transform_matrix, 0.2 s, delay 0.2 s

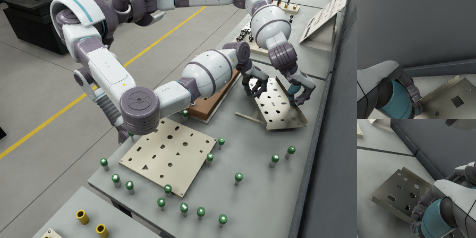R 713 172 896, 0 1 -100, 76 65 0, 0, tips 23 51 151, 31 67 153, 6 68 154. L 895 217 897, 0 0 -100, -76 -65 -1, 0, tips 22 -51 151, 29 -68 153, 7 -69 153. Base. Camera 925 -699 1567, -41 57 -71, 82 58 0
right matrix: -0.650 0.760 -0.002 0.713 0.760 0.650 0.006 0.172 0.006 0.003 -1.000 0.896; gripper: 0.000; thumb: 0.023 0.051 0.151; index: 0.031 0.067 0.153; middle: 0.006 0.068 0.154
left matrix: 0.648 -0.762 0.003 0.895 -0.762 -0.648 0.005 0.217 -0.002 -0.005 -1.000 0.897; gripper: 0.000; thumb: 0.022 -0.051 0.151; index: 0.029 -0.068 0.153; middle: 0.007 -0.069 0.153
base: 0.000 0.000 0.000

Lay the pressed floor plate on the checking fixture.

right matrix: -0.650 0.760 -0.002 0.712 0.760 0.650 0.006 0.171 0.006 0.002 -1.000 0.901; thumb: 0.024 0.071 0.143; index: 0.030 0.054 0.147; middle: 0.007 0.060 0.150
left matrix: 0.647 -0.762 0.003 0.893 -0.762 -0.647 0.005 0.216 -0.002 -0.005 -1.000 0.903; thumb: 0.024 -0.067 0.144; index: 0.029 -0.056 0.148; middle: 0.007 -0.064 0.150
